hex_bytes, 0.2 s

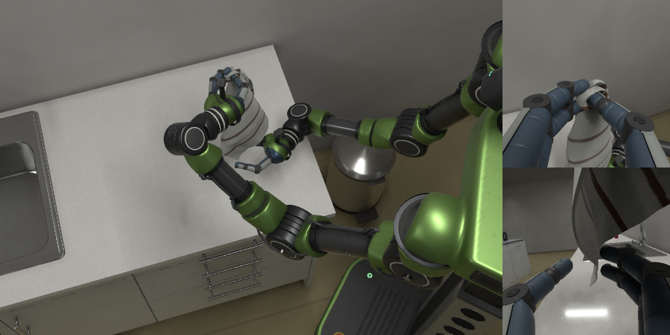R -50 1774 880, -93 -18 -33, -34 1 94, 30, tips 0 -24 146, 12 23 147, -12 23 147. L -60 1435 923, 9 33 94, 100 0 -9, 0, tips 0 6 146, 12 -5 148, -12 -4 148. Camera 1951, -1 90 43, 100 1 0

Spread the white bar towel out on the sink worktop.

800800800800800800D4880083B8008007D37FF8007D37FF800800800800800800FF3800800800800800800800800800
